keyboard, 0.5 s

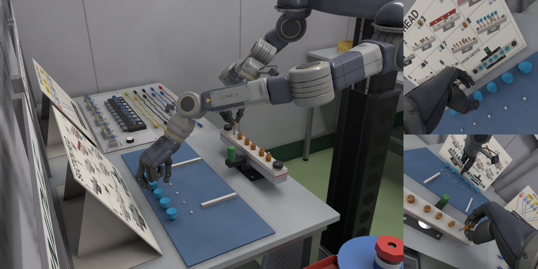R 89 497 1101, 0 100 0, -90 0 -44, 6, tips 15 35 124, 24 56 126, 5 57 125, -10 43 56, -22 42 51. L -145 562 850, 0 100 1, 90 0 43, 38, tips 14 -20 125, 24 -73 126, 6 -73 125, -10 -40 66, -21 -39 59. Base. Camera 625, -2 45 90, 100 3 0

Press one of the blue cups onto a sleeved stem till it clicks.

R> x6 index 0 -1 0 L> d1 s1
